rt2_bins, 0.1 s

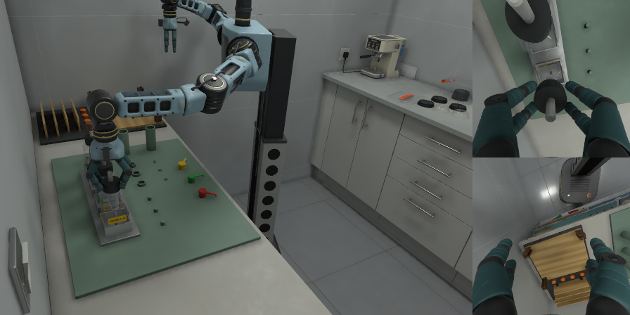R 340 -331 348, 0 0 -100, 0 100 0, 112, tips 19 -66 131, 19 66 131, -19 66 131, -19 -66 131. L 488 601 180, 0 0 -100, -99 -12 0, 41, tips 19 28 131, 19 -28 131, -19 -29 131, -19 28 131. Base. Camera 299 1469 736, -15 -86 -48, -99 14 6

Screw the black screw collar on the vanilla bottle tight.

0 128 128 128 128 128 128 0 128 128 128 128 128 128 128 128 128 128 128 128 127 128 128 128 128 88 181 128 124 128 128 133 128 128 133 128 128 123 127 128 128 128
